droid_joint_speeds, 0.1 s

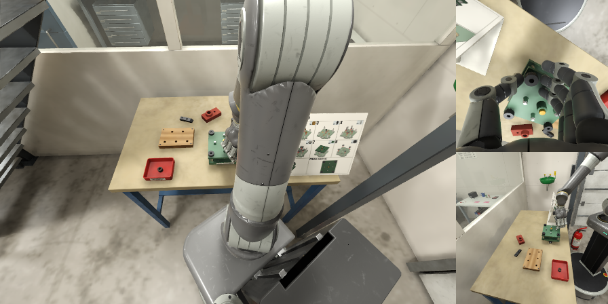R joints 45 9 11 136 -13 41 -125, 353 -204 124, 0 0 -100, 14 99 0, 31, tips 0 -28 176, 30 26 178, 0 26 178, -30 26 178. Torso joints 817. Base. Head -36 55. Camera -2 114 796, 46 -34 -82, -59 -81 0

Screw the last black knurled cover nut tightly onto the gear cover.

[0.17, 0.01, 0.19, 0.00, -0.07, 0.01, -1.61, 0.85, 0.000, 0.000, 0.000, 0.000, 0.000, 0.000, 0.000, 0.000, 0.000, 0.000, 0.000, 0.000, 0.000, 0.000, 0.000, 0.00, 0.00, 0.00]
